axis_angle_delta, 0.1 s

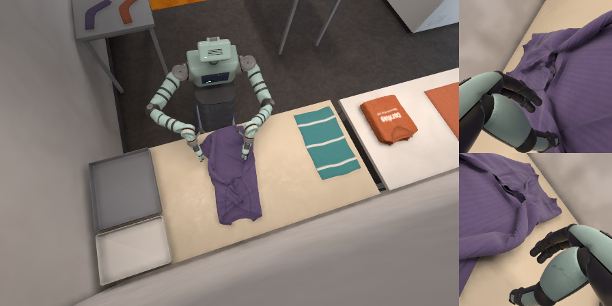R 648 -192 114, 1 0 -100, 97 26 1, 48, tips 13 9 105, 18 70 105, 3 70 105. L 693 84 109, 6 -1 -100, -94 34 -6, 40, tips 12 -13 105, 18 -65 105, 3 -66 106. Base. Camera 1130 -133 1430, -33 9 -94, 20 98 3

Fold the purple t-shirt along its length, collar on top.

right position: 0.1 0.1 -0.1; rotation: -0.20 0.97 0.12 0.1; gripper: 4.9; thumb: 0.0 0.0 0.0; index: 0.0 0.0 0.0; middle: 0.0 -0.1 0.0
left position: 0.1 0.1 -0.1; rotation: 0.01 1.00 0.06 0.1; gripper: 4.0; thumb: 0.0 0.0 0.0; index: 0.0 0.0 0.0; middle: 0.0 0.0 0.0
base: -3.0 0.7 -1.0
